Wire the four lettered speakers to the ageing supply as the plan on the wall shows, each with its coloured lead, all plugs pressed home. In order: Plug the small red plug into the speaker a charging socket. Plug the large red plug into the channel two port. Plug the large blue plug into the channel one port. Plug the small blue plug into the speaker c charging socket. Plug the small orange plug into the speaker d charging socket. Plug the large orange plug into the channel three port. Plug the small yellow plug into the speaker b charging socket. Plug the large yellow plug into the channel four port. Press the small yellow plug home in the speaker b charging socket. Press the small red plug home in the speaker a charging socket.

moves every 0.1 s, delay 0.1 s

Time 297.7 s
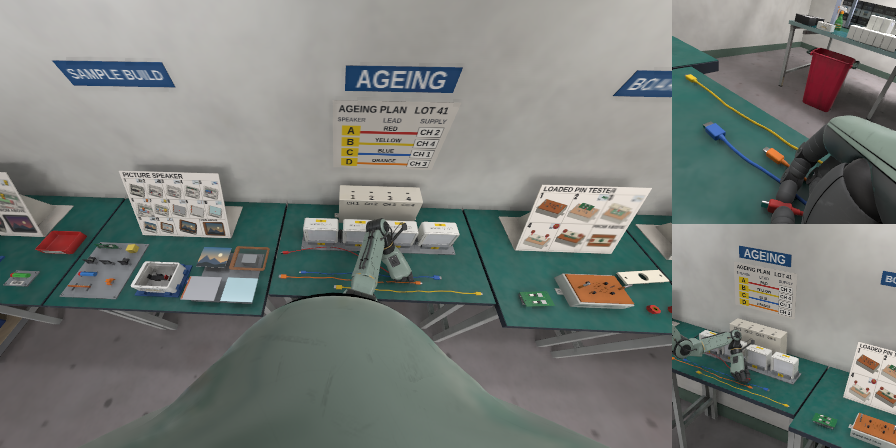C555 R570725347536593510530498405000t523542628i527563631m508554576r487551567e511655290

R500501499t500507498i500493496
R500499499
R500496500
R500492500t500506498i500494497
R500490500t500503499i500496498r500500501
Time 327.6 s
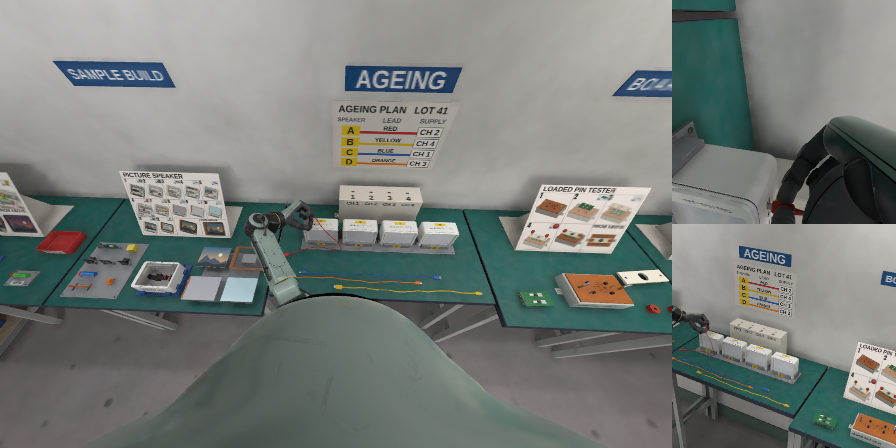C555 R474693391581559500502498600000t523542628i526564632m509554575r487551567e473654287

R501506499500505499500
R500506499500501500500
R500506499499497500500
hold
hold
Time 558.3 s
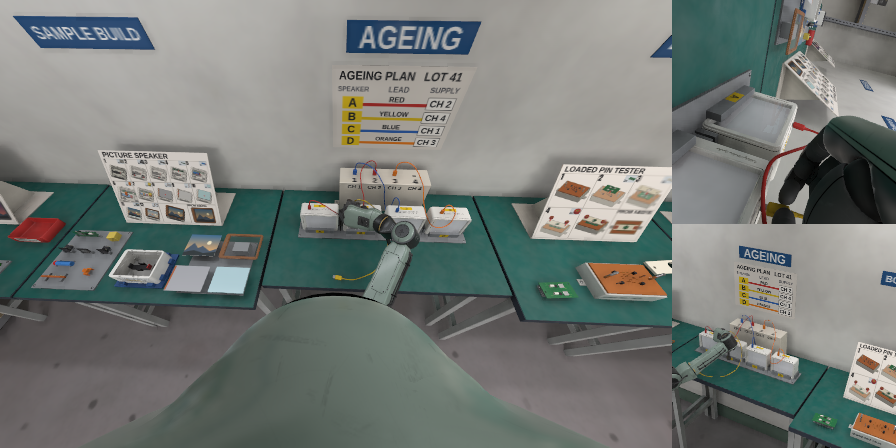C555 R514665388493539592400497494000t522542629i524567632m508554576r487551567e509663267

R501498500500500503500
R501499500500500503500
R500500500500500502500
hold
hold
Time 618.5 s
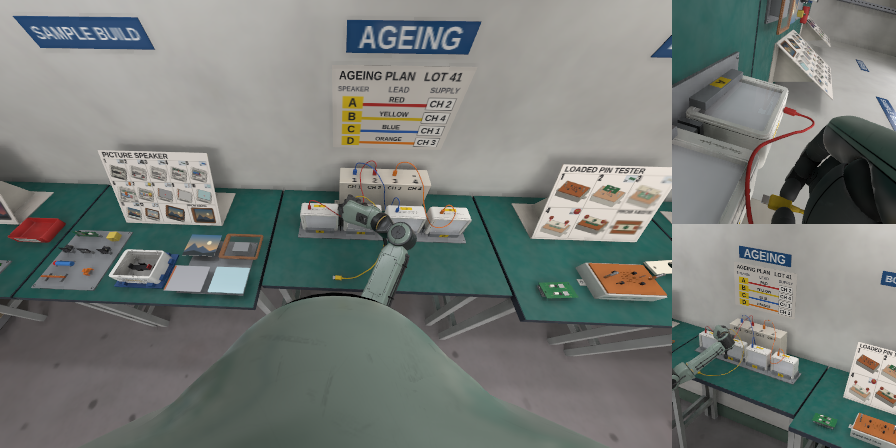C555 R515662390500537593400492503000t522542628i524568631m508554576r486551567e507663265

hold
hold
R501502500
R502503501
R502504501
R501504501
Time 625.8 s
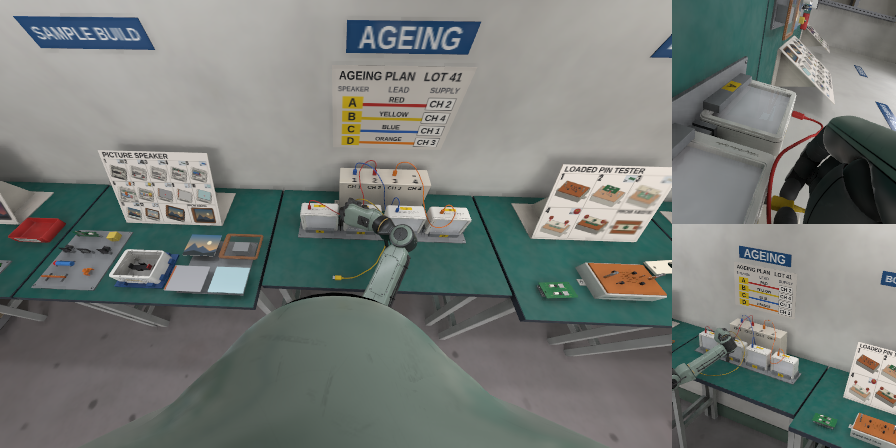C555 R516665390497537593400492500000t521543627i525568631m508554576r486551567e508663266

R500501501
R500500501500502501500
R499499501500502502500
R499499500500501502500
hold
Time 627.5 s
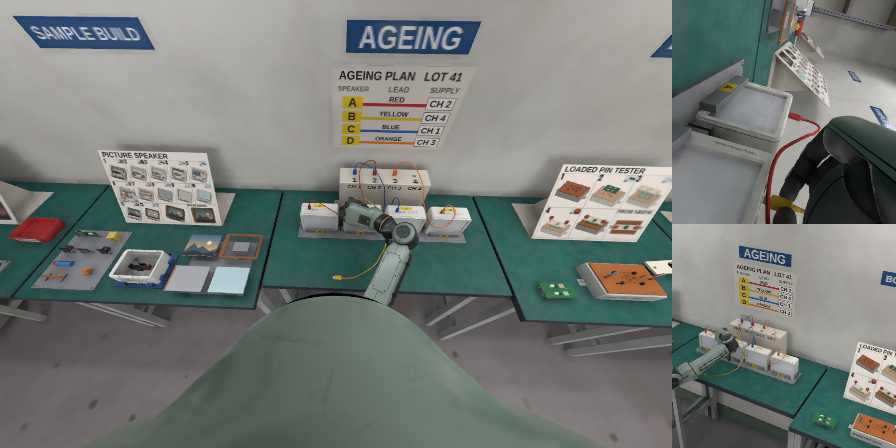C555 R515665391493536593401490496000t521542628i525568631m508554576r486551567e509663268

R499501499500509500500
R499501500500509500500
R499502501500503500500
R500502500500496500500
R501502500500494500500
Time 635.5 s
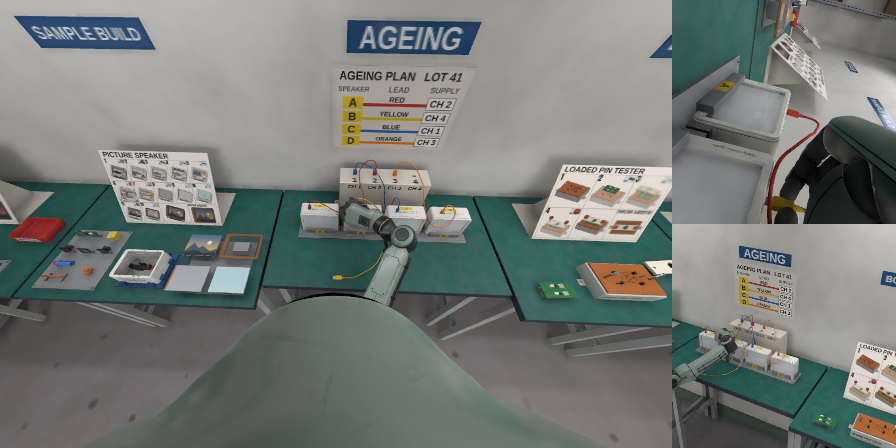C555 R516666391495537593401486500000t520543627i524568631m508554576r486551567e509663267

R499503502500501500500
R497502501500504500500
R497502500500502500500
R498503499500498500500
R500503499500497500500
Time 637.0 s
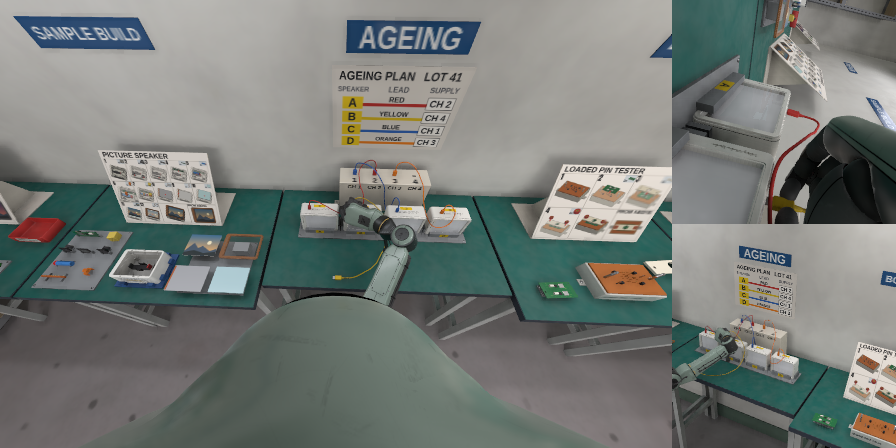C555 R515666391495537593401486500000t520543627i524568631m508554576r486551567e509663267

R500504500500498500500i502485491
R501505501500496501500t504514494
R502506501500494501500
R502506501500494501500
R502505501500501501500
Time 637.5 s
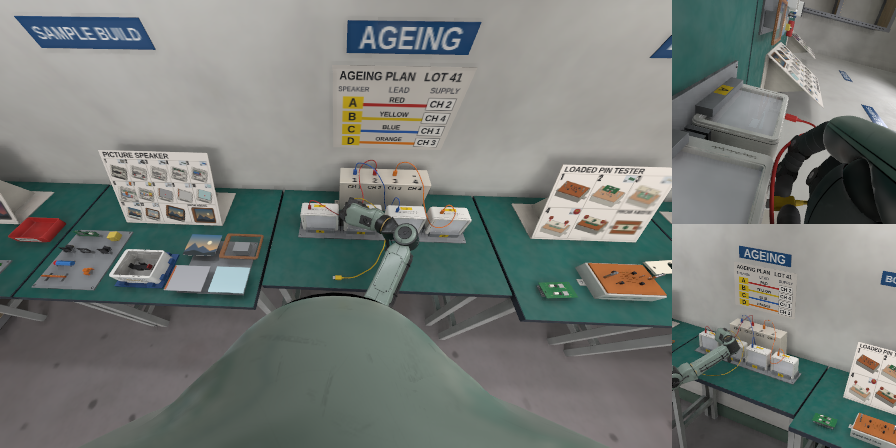C555 R515666391488536593401485494000t519546626i532567631m508554576r486551567e511662269

R502505501500508501500
R501506500500512501500
R501506500500513500500
R501506501500505500500
R501505501500495500500
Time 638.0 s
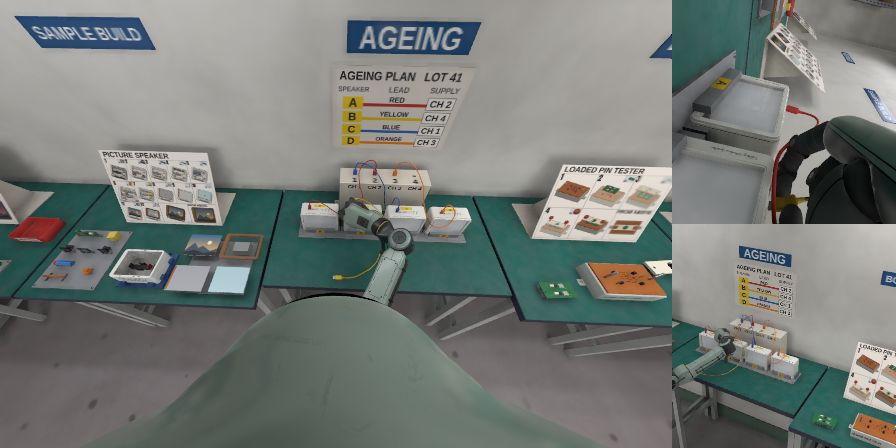C555 R516666391500536593402483507000t518547626i532567631m508554576r486551567e507664264

R503505502500491500500
R503505502500491500500
R502505501500497500500
R501505501500503500500
R501505501500504500500
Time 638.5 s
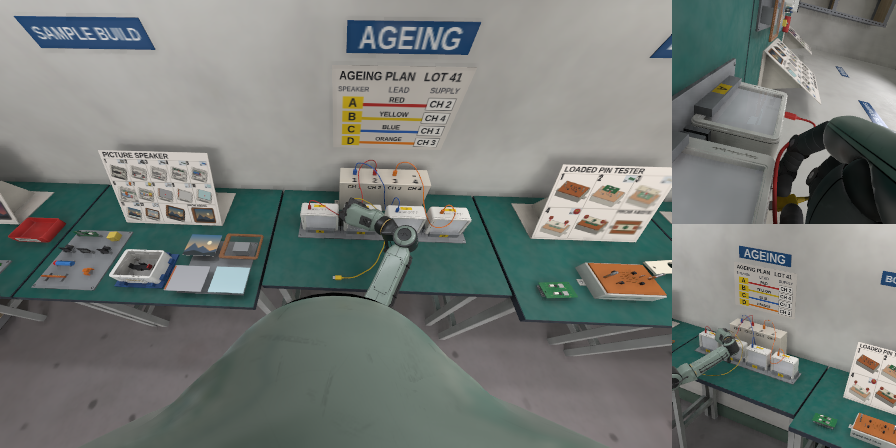C555 R515666391491536593402483497000t517548625i532567631m508554576r486551567e510663268

hold
hold
R502503501500500498500t507509497i496486493
R502502501t506508498i495488494
R501500501500500497500t506507498
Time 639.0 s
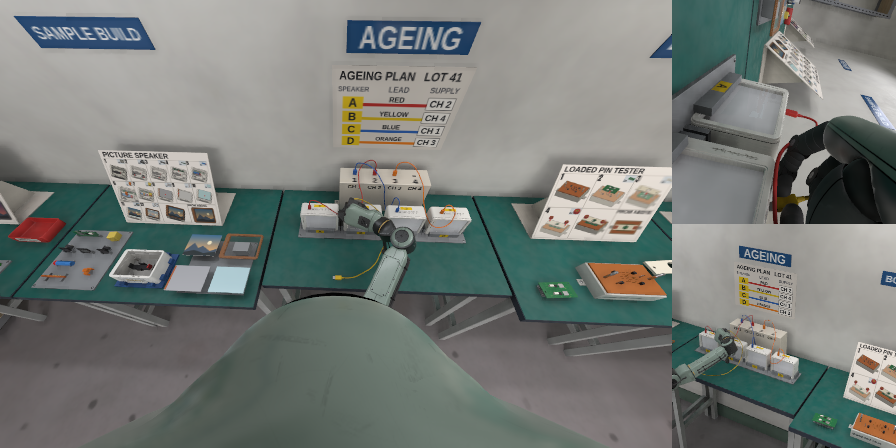C555 R515666391494536593401483500000t517547625i531567631m508554576r486551567e508663266

R501497501500500496500i500487493
R500494501500500497500t506508497i502488493
R500494500500500497500
R500495500
R500497500t504509497i502489494
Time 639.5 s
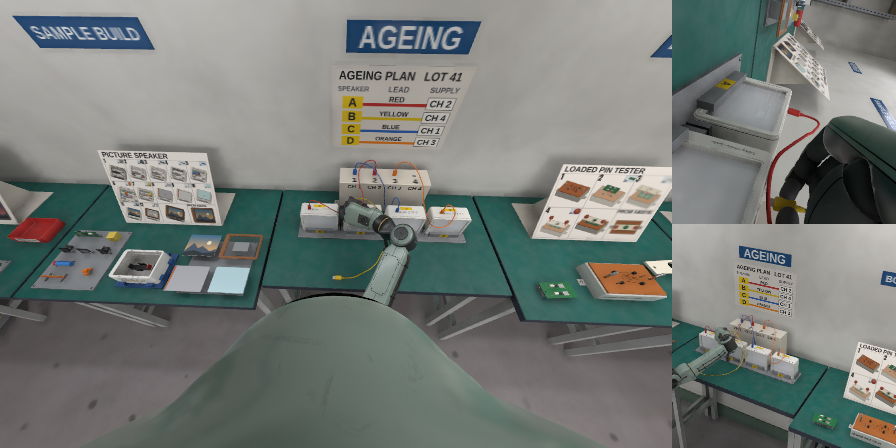C555 R516665391496537593401489501000t519544628i524568632m508554576r486551567e508663266

hold
Rt503508497
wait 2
Rt503507497i502490495
R500501500t503506498i502491496
R499502501i502492496
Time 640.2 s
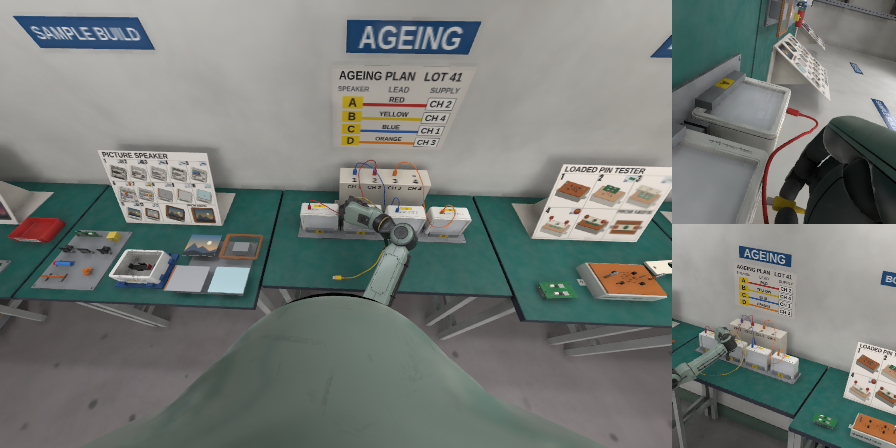C555 R515664391497537593401490500000t520543628i524568632m508554576r486551567e508663267

R499502501t503506498
R500501501t503505498i501493496
R500501500
hold
hold
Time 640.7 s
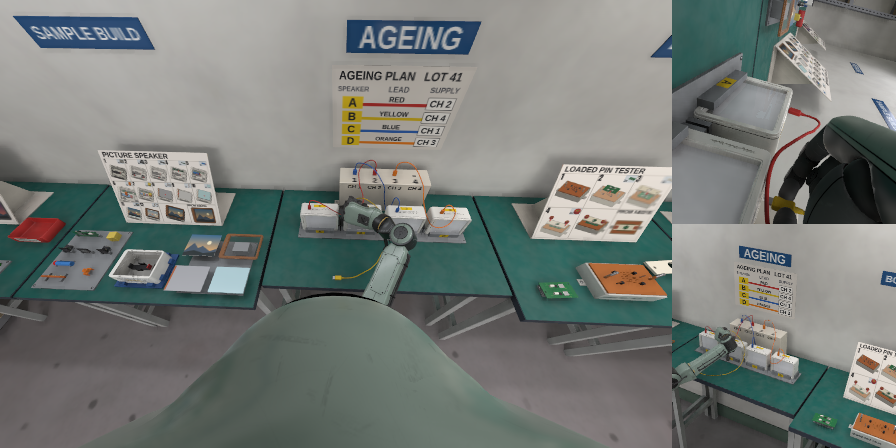C555 R515665391497537593401490500000t521542628i525568632m508554576r486551567e508663267

Rm500500501r500500501
hold
Ri501494496
hold
Rt502505499
hold
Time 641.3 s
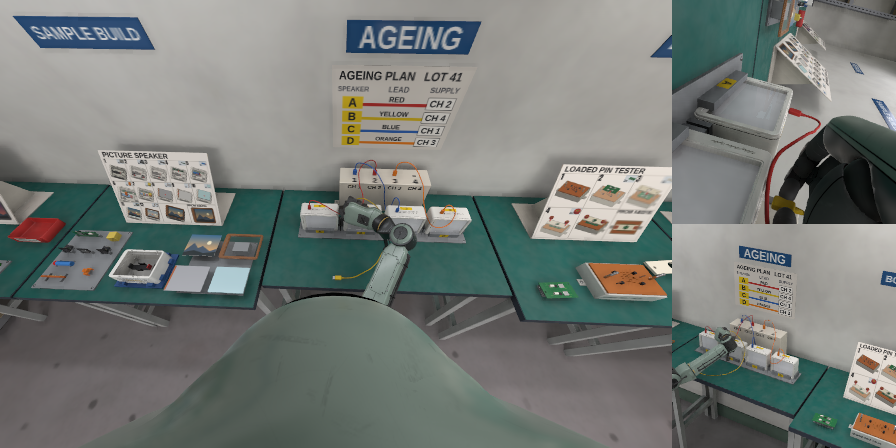C555 R515665391497537593401490500000t521542628i525568632m508554577r486551568e508663267

Rt502506498i501493496m500499501
R500501501500498500500t502508497i501491496
R500501502500496500500m500500499
R500501502500494500500r500500499
R499502501500494500500i502491495
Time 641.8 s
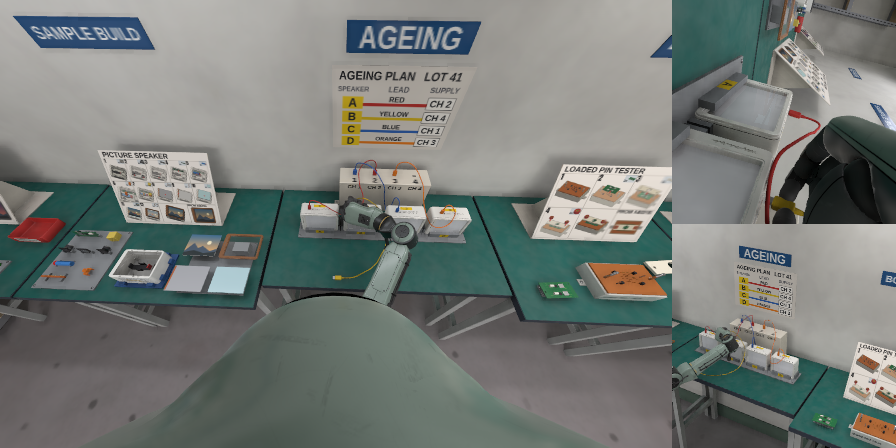C555 R515665392493537593401489496000t521542629i524568632m508554577r486551568e509663268

R499502500500495500500
R500503500500495500500
R501503500499495500500
R501503500499496500500
R500503500500497500500
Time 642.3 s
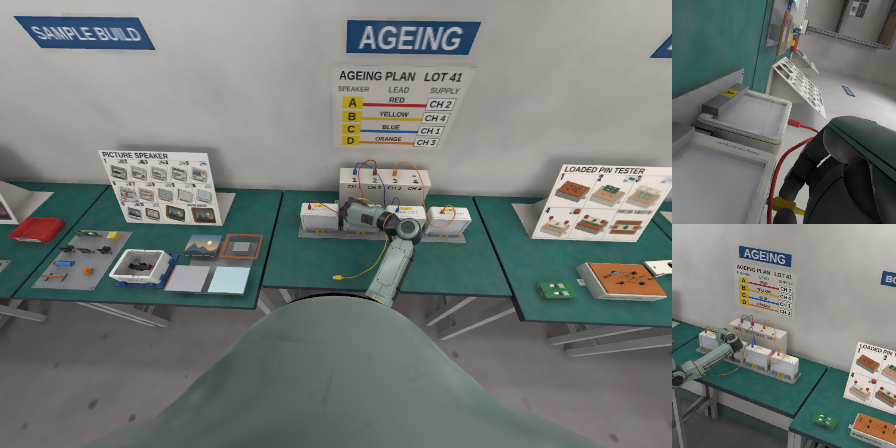C555 R515666392483537591402489486000t521542629i525568632m508554576r486551567e512661273

R500503500500497500500
hold
hold
hold
R500501501500502499500
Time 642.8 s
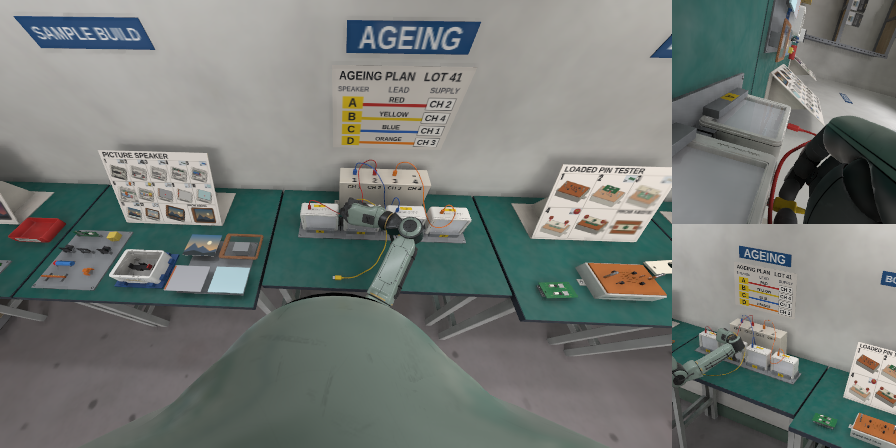C555 R514666392480536591402489483000t520542628i525568632m508554576r486551567e513661274

R500500500500504500500
R500499499500506500500
R499498499500507500500
R499498498500507500500
R500498498500506500500
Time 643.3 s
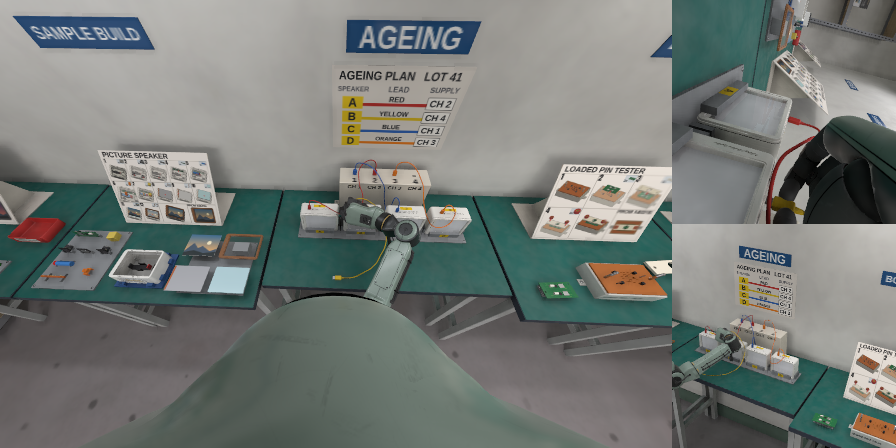C555 R515665391489537592401490492000t521542629i525568632m508554576r486551567e511662270

R500499499500504500500
hold
hold
hold
R500501500t502509496i501490494
R500502500500499500500
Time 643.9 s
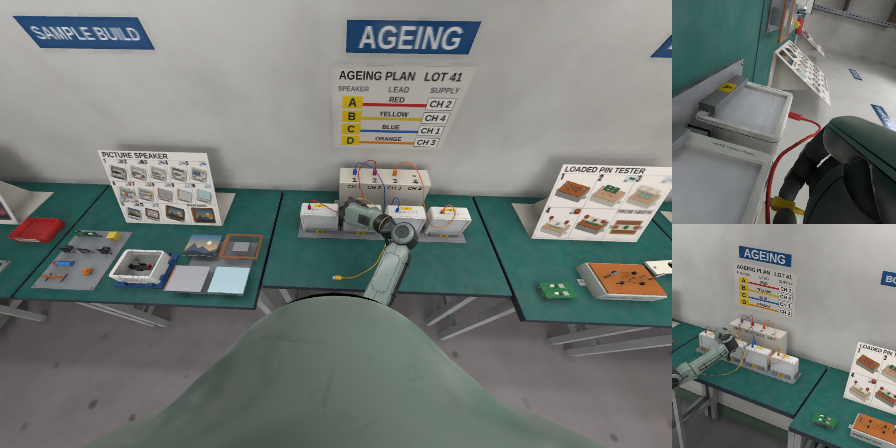C555 R515665391494537593401490497000t521542629i525568632m508554576r486551567e509663268

R500503501500496500500t502510496
R501502501500493500500
R501501500500492500500
R500501500500494500500
R499501500500503500500
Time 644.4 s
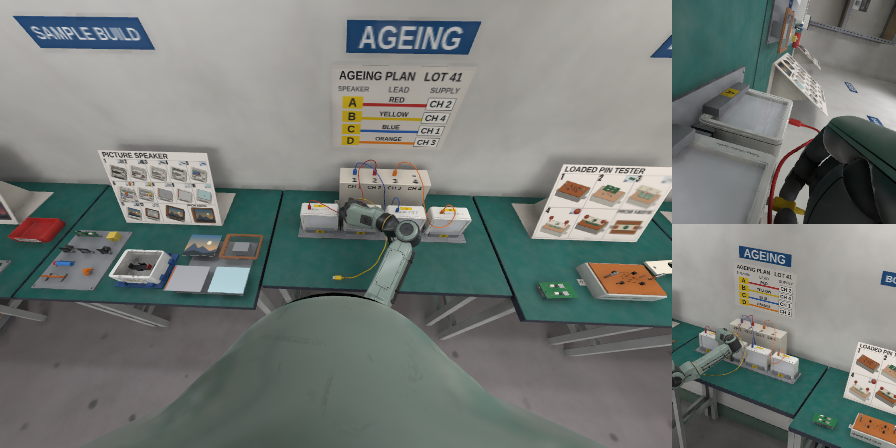C555 R515666391485537592401490488000t520542628i524568632m508554576r486551567e512662271

R499502501500512500500
R499502500500515500500
R499502500500515500500
R499502500500512500500
R500502500500508500500
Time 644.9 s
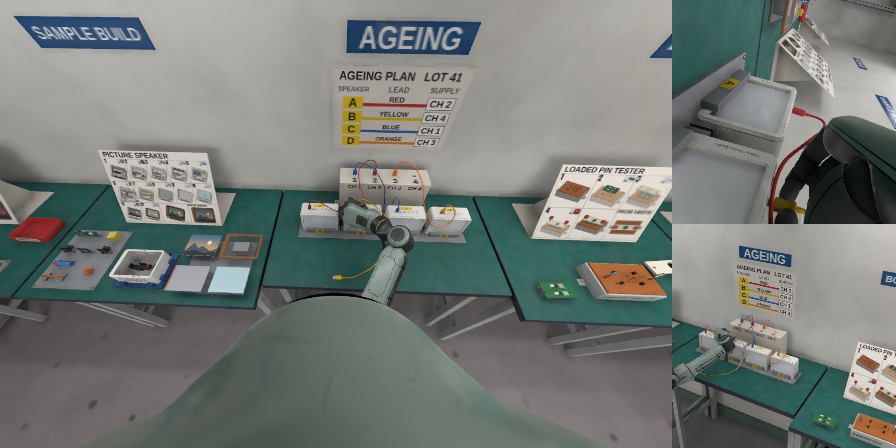C555 R515666391499537593401490503000t519543628i524567632m508554576r486551567e507664264

R500502501500498500500
R501503501500489500500
R502503501500485500500
R501503501500486500500
R500503501500496500500
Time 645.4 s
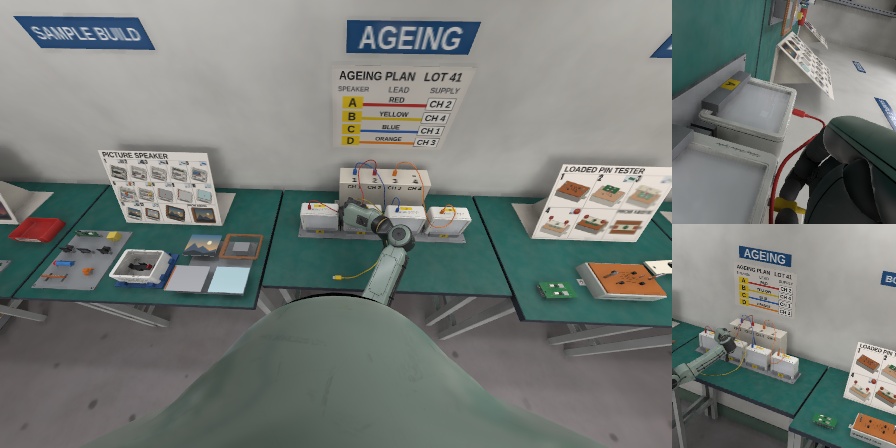C555 R515666391495537593401490499000t519543628i524568632m508554576r486551567e509663267

R500502500500505500500
R499502499500506500500
hold
hold
R500503501500503500500i502489494
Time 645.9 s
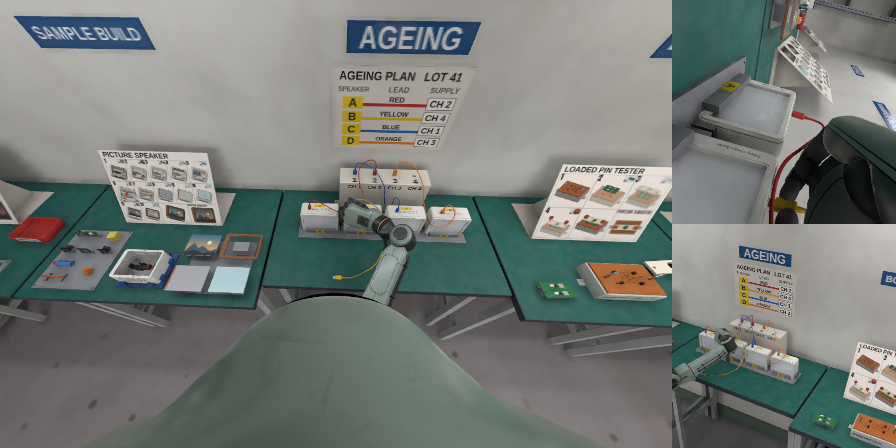C555 R515666391496537593401490499000t519543628i524568632m508554576r486551567e508663267

R499503500500506500500t504510496
R499503500500507500500
R500504500500507500500
R500504501500506500500
R500504501500506500500
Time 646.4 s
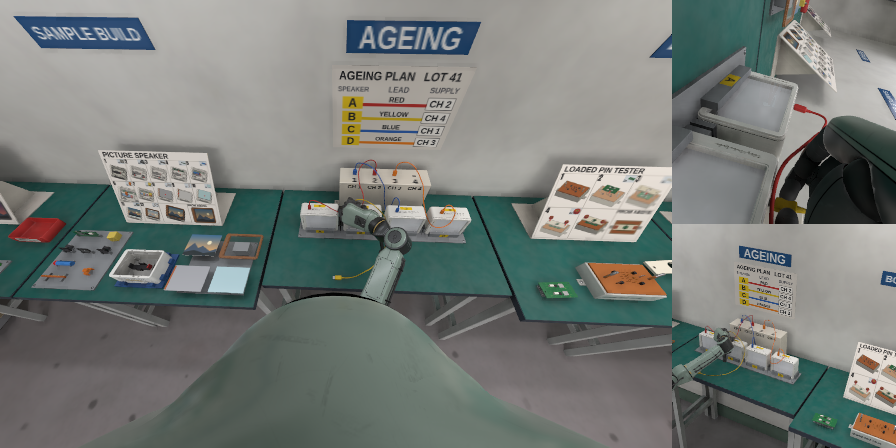C555 R515666391503537593401490508000t519543628i524568631m508554576r486551567e506664263

R500504500500506500500
R500504500500506500500
R499504500500505500500
R499504501500505500500
hold
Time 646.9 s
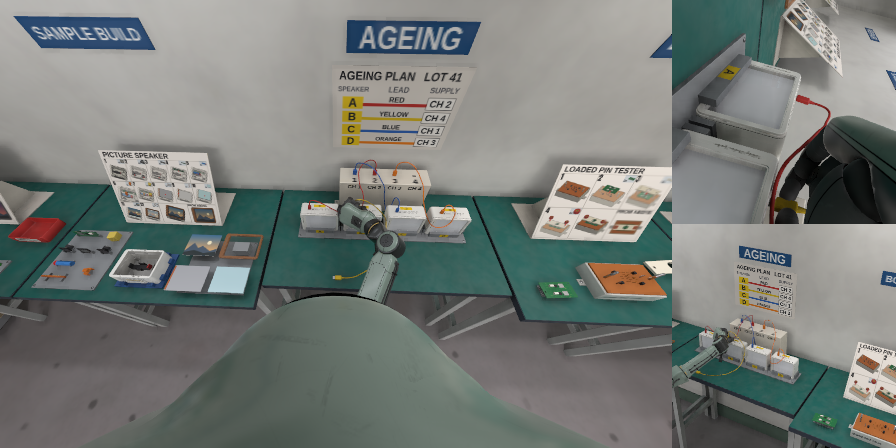C555 R516666391513537592402490518000t519543628i524568631m508554576r486551567e503665259

hold
R500504500
hold
hold
R500502501499499500500
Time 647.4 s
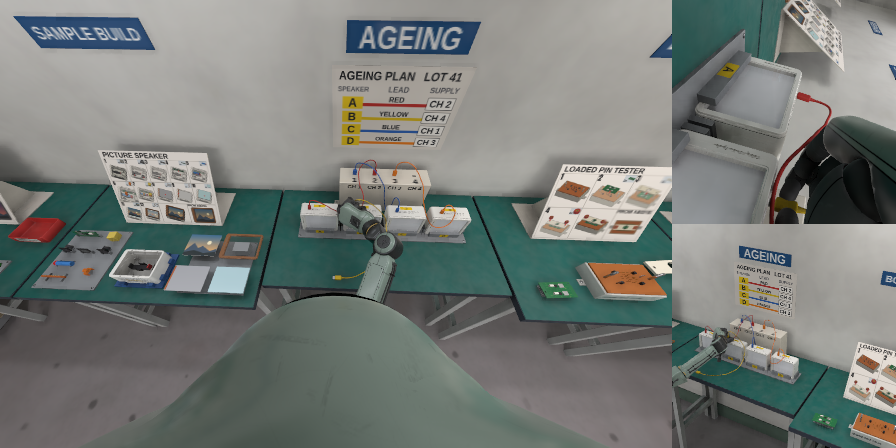C555 R515666391517536592403489522000t519543628i524568631m508554576r486551567e502665258

R501500501499498500500
R501499501500495500500
R501498500500492500500t504509497i502490495
R502498500500491500500t503509497
R502498500500491500500
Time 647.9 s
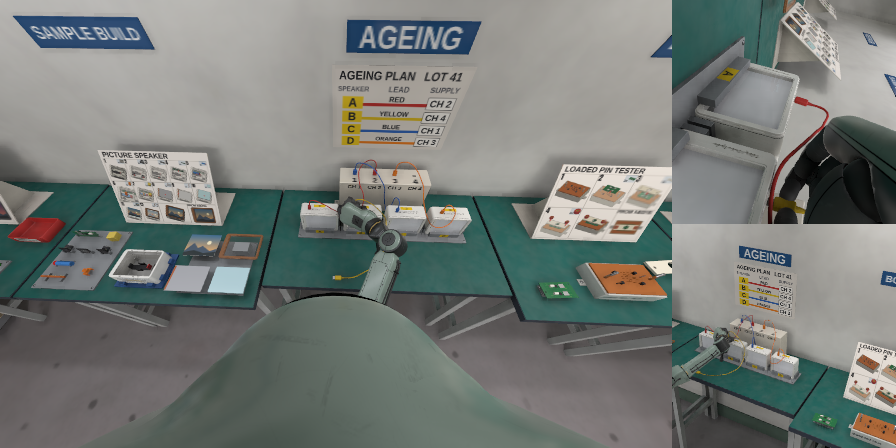C555 R515666391511537592402490516000t520543628i524568631m508554576r486551567e504665261

R501499500500492500500
R500500500500494500500
hold
hold
hold
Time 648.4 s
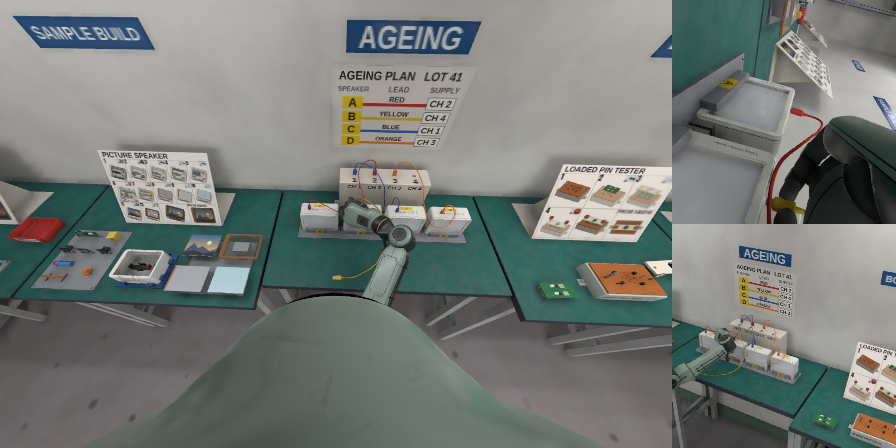C555 R515666391498537593401490502000t520542629i525568632m508554576r486551567e508663266

hold
R500500499
R499500498
hold
R499501499
R500502500
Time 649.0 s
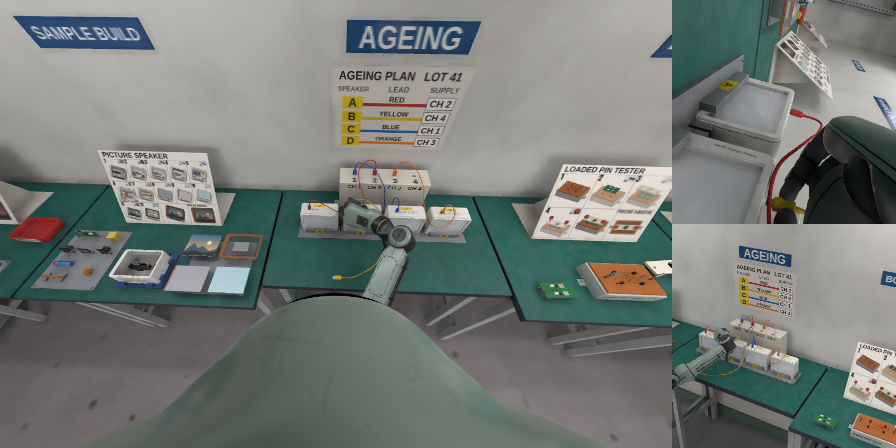C555 R515666390498537593401490502000t520542629i525568632m508554576r486551567e507663265

R500503500
R500503500
hold
hold
hold
R500502500500498500500t503511496i502489494
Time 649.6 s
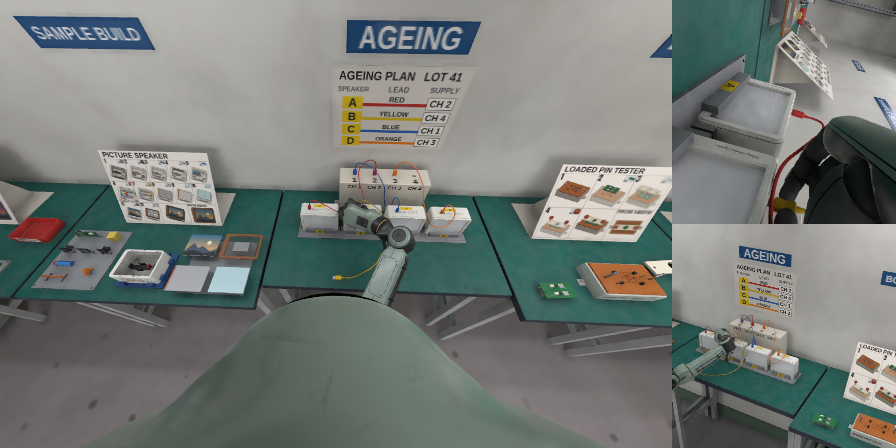C555 R515666390498537593401490502000t520543628i525568632m508554576r486551567e507664265

R500502500500496500500t503511495i502488493
R501502500500495500500t504511495
R501502501500495500500
R501503501500501500500
R500503500500507500500
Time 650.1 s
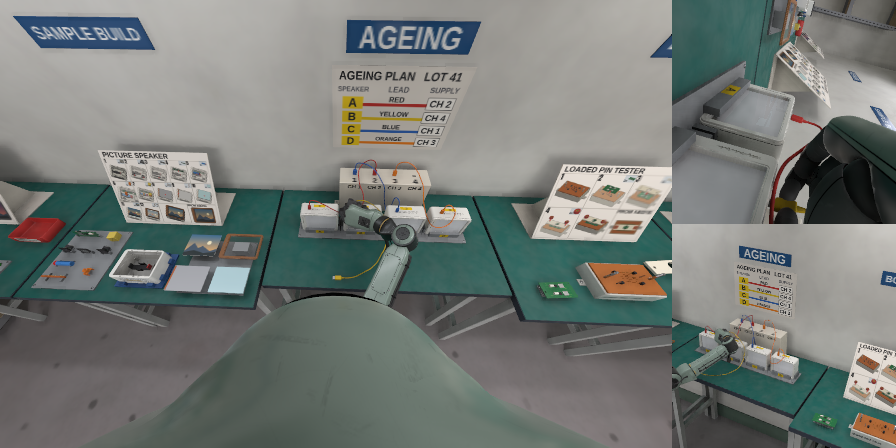C555 R515666390492536593401490495000t520543628i524568631m508554576r486551567e509663268

R499503500500510500500
R500503501500509500500
R500503501500502500500
R501503500500494500500
R502504500500491500500
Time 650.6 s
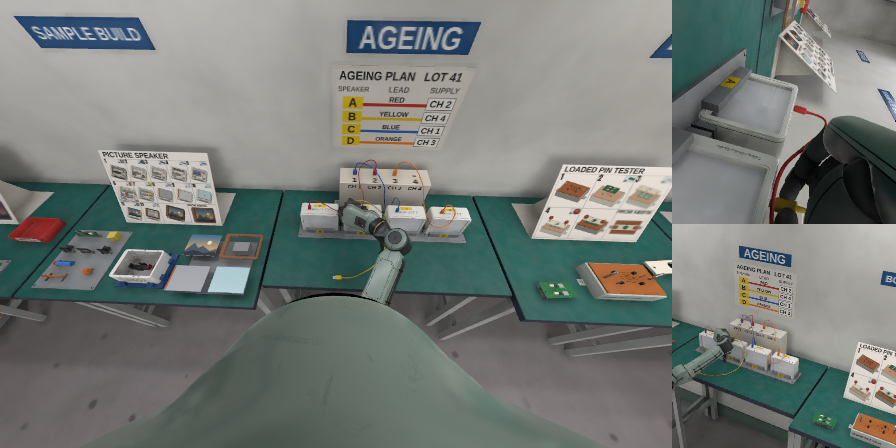C555 R515667391503536593401490507000t520543628i524568631m508554576r486551567e506664263

R502504501499492500500
R501504501499498500500
R500503501500505500500
R500504500500508500500
R500504500500506500500
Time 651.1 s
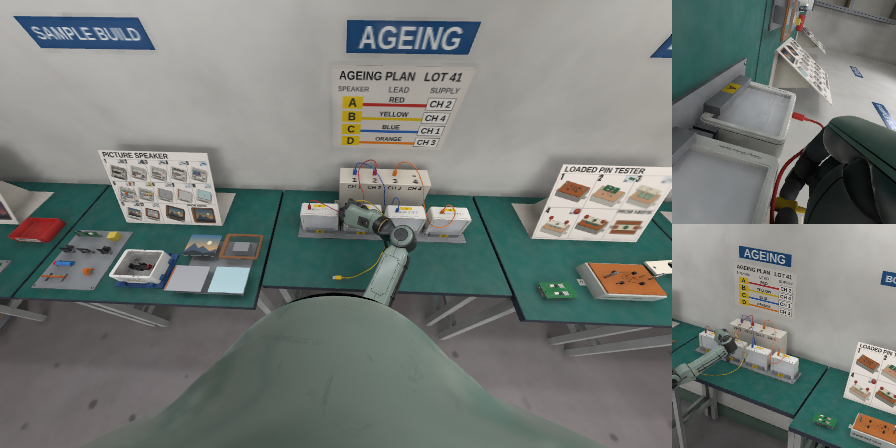C555 R515667390497537593401490501000t520543628i524568631m508554576r486551567e508663266

R500504501500501500500
R501503501500496500500
R501503501499496500500
hold
hold
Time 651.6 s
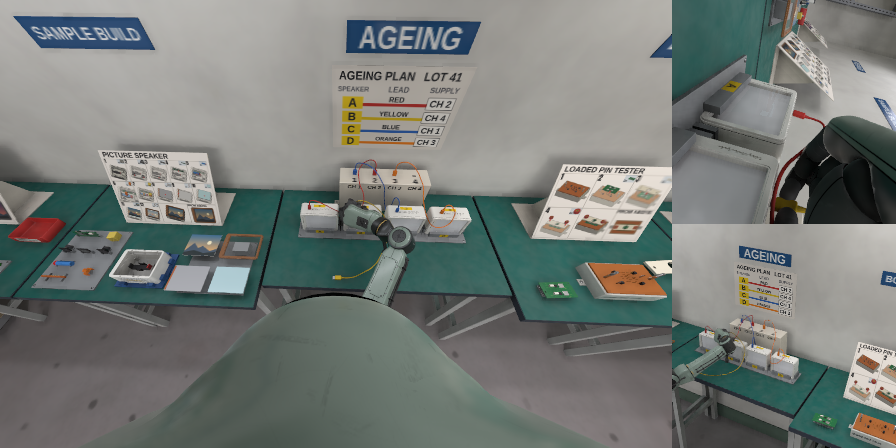C555 R515667390498537593401490502000t520543628i524568631m508554576r486551567e507664265

hold
R501504500500497500500t504512495
R502504500500495500500i503487493
R502504501500495500500
hold
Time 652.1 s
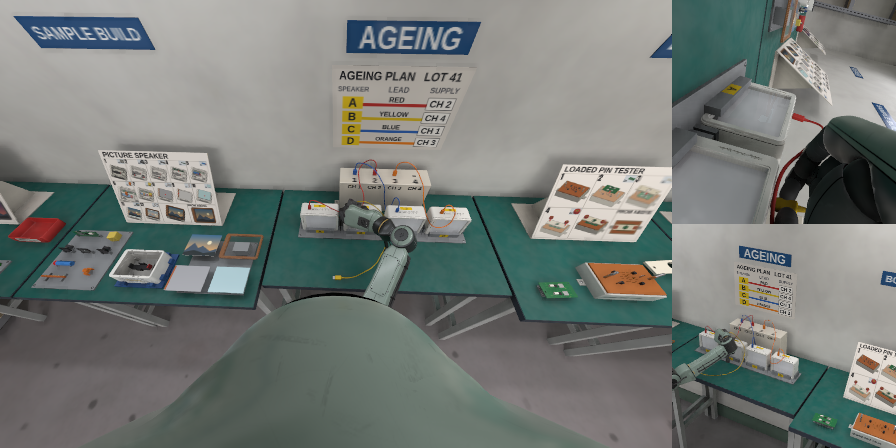C555 R515667390494537593401490498000t520543628i525568631m508554576r486551567e509663267

R501505502500502500500
R501505502500506500500
R501506501499509500500
R501506501499508500500
R502506501500502499500
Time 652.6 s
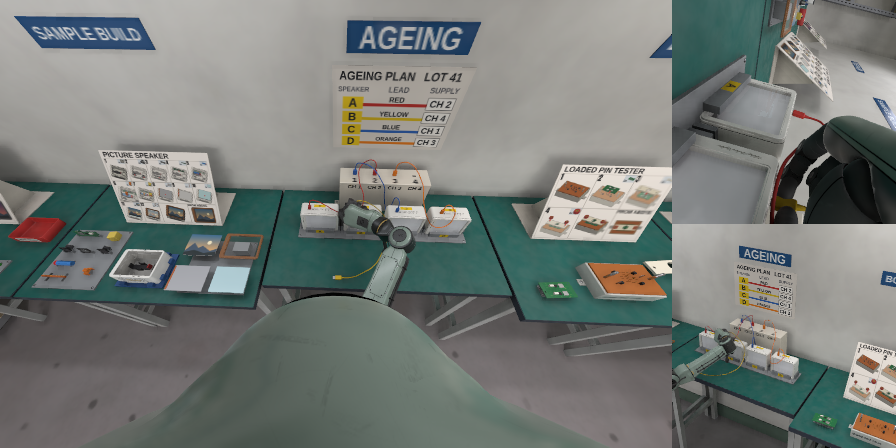C555 R515667391499537593401489504000t520544628i527568632m508554576r486551567e507664265

R502506502500496499500
R502506502500493500500
R502506502500493500500
R502507502500498500500
R501507502500503500500
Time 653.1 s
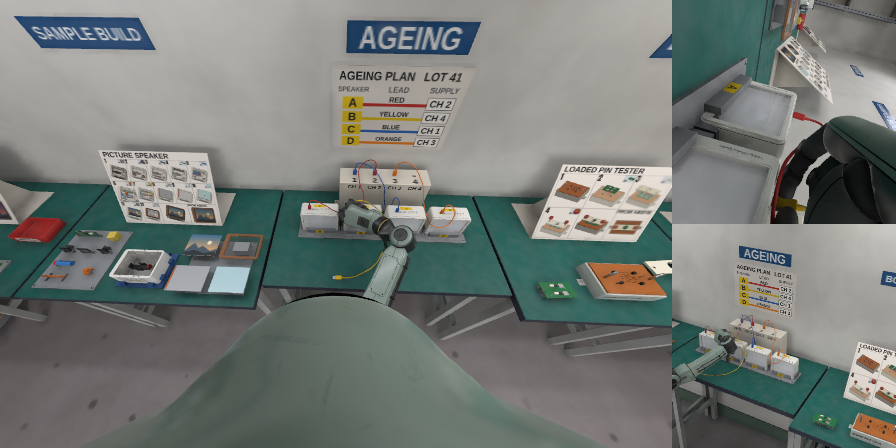C555 R515667391495536593401490498000t520544628i527568632m508554576r486551567e509663267

hold
hold
hold
R502505502499500501500
R501503501499500502500
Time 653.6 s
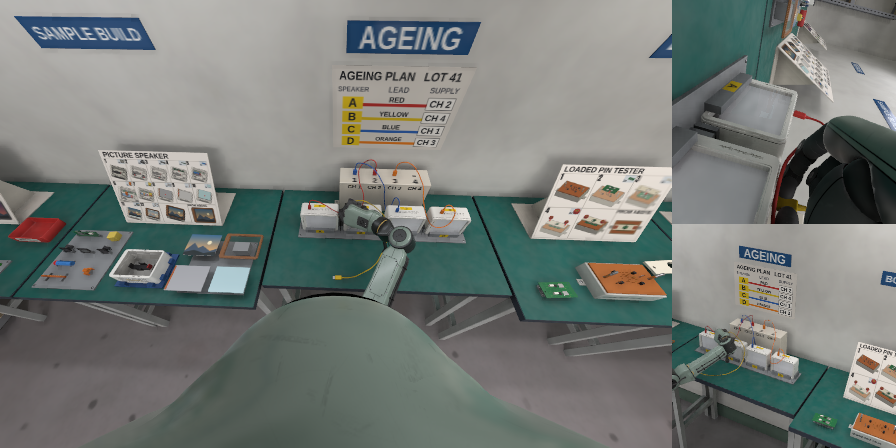C555 R515667391497536593401489501000t520544628i527568632m508554576r486551567e508663266

R501503501500498503500t504510496i500488493
R502502501501495504500
R501502501500495504500
R501502501500498503500
R500503500500502502500
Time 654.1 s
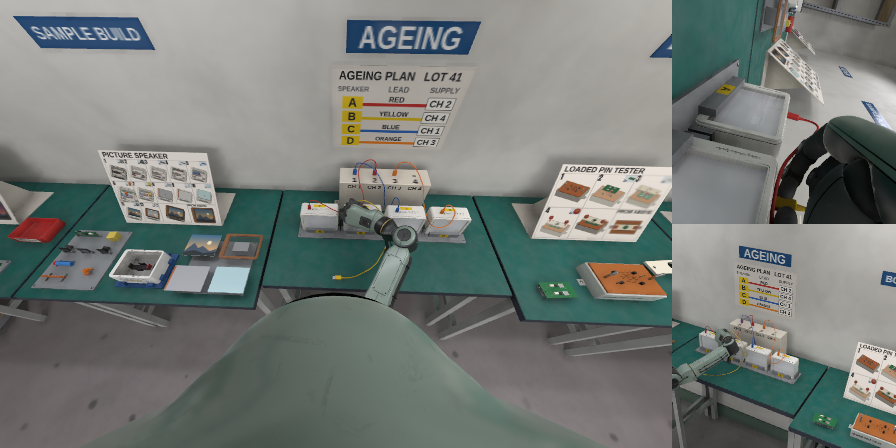C555 R515667391490536593401483496000t521543628i527568632m508554576r486551567e509663268

R500504500500506501500
R499504500500507500500
R500504500500507499500
R500504500500502500500
R500504500500497500500t503510496
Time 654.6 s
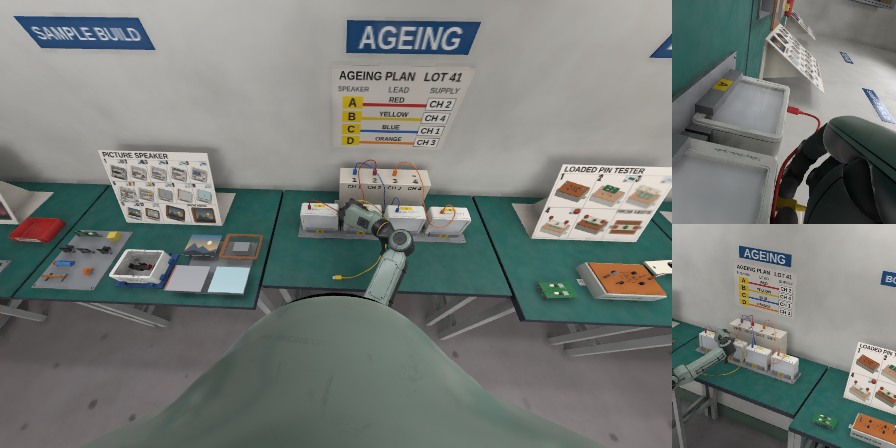C555 R515667391499536593402482506000t520544628i527568631m508554576r486551567e507664264

R501504501500494500500i500488494
R501505501500493500500
R500505501500498500500
R500504501499503500500
hold
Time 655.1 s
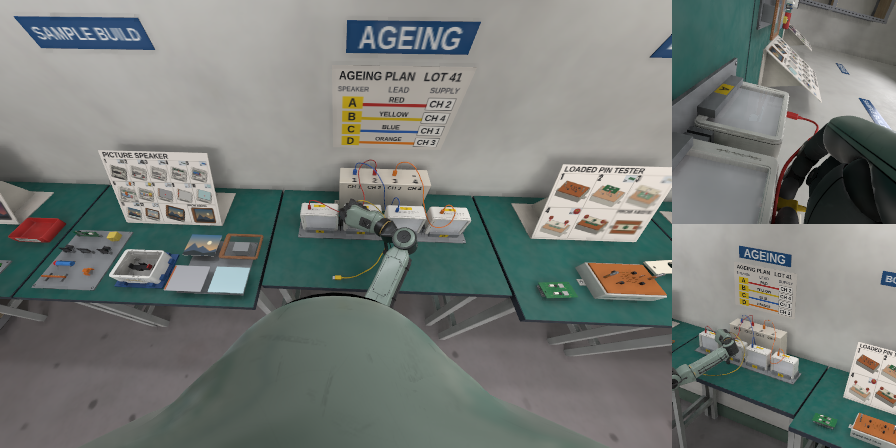C555 R515667390492536593402482499000t519544628i526568632m508554576r486551567e508663266

hold
hold
R500505501500498500500i501487493
R500505501500496501500t504511495
R501506501500496501500
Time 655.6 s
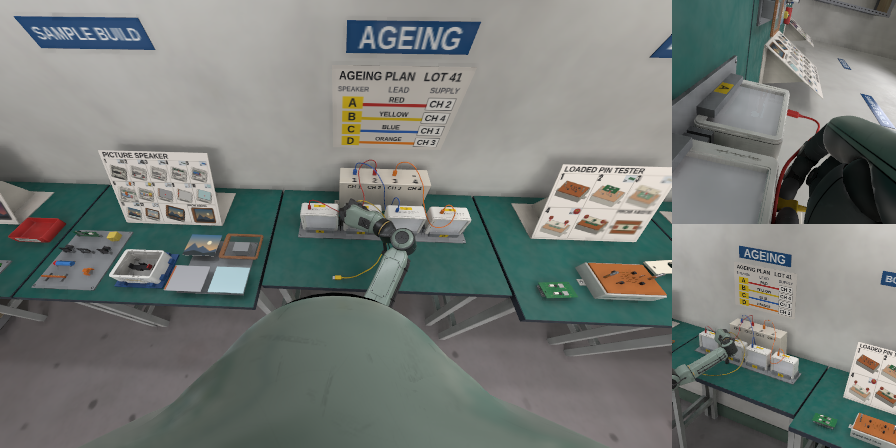C555 R515667390494536593402482501000t519544628i526568632m508554576r486551567e508663266

hold
R500506502500502501500
R499506501500505501500
R499506501500506500500
R500507502500506500500
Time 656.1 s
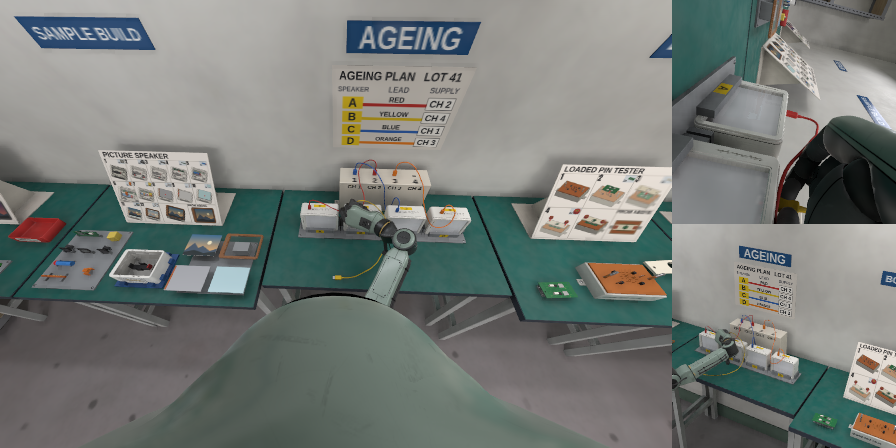C555 R515668391493536593402480500000t519544628i524568632m508554576r486551567e508663266

R500507501499501500500
R500506501499496500500
hold
R501506501500499500500
hold
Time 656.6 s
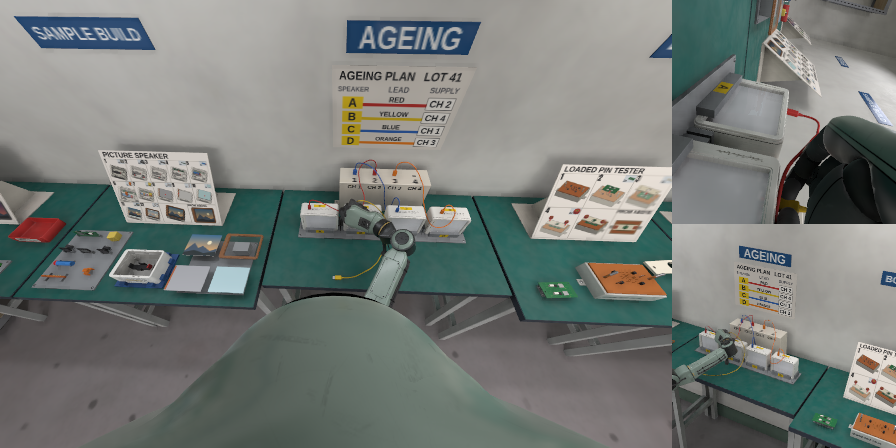C555 R515668391494536593402480501000t518544628i524568632m508554576r486551567e508663266

hold
R500507501t505512495i503486492
R500508501
R500508501500498500500
R500509501
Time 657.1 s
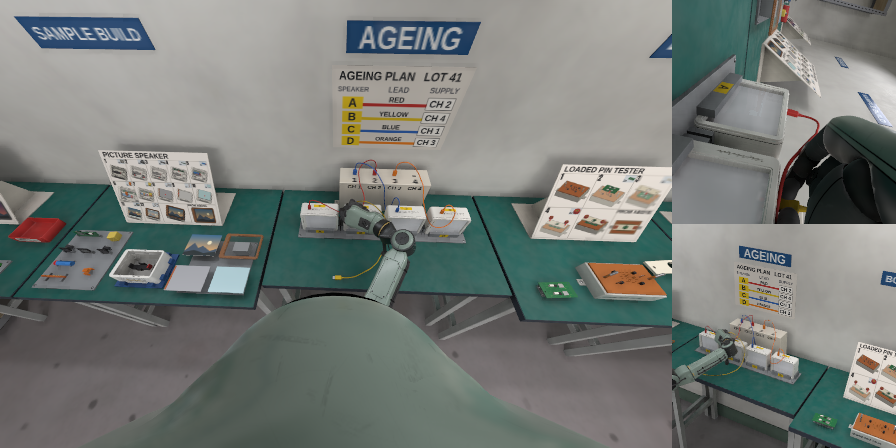C555 R515668391494536593402480501000t518544628i525568632m508554576r486551567e508663266

hold
R500510501499501500500
hold
hold
hold
